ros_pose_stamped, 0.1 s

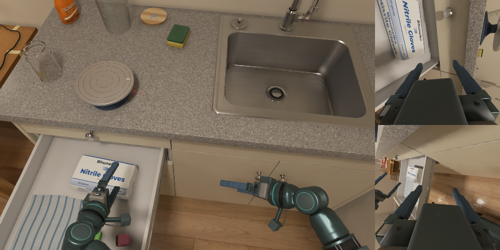R 522 218 804, 28 71 -64, 12 -69 -71, 80. L 496 580 829, 84 -1 -54, 54 0 84, 80. Camera 230 333 1600, 53 6 -84, 12 -99 1
right_pose: {position: {x: 0.5223, y: 0.2176, z: 0.8043}, orientation: {x: -0.907, y: 0.003, z: -0.154, w: 0.392}}
right_gripper: {position: 0.0800}
left_pose: {position: {x: 0.4962, y: 0.5804, z: 0.8285}, orientation: {x: 0.623, y: 0.618, z: 0.337, w: 0.340}}
left_gripper: {position: 0.0798}

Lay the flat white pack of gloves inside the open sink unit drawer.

finished: true
